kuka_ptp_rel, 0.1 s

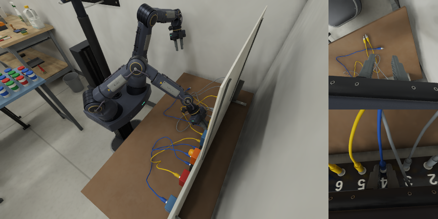R joints -50 73 -38 71 -11 19 47, 661 69 888, 64 -1 -77, 1 100 0, 12. L joints -30 23 -119 96 -146 -83 58, 235 518 1083, 25 -14 -96, 50 86 0, 34. Torso joints 513. Base. Camera 753 -469 1652, -39 53 -76, 85 53 -6

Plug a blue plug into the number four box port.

R: GRIP(0.0)
